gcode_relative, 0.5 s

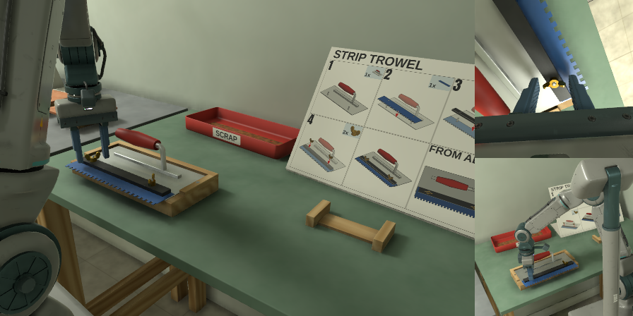R 359 310 59, 0 0 -100, -95 32 0, 42. Base. Camera -32 -436 396, 69 60 -40, 66 -75 1

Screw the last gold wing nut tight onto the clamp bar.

G91 G1 X1.1 Y-0.3 Z-0.1 A0.0 B0.2 C39.8 S7.1
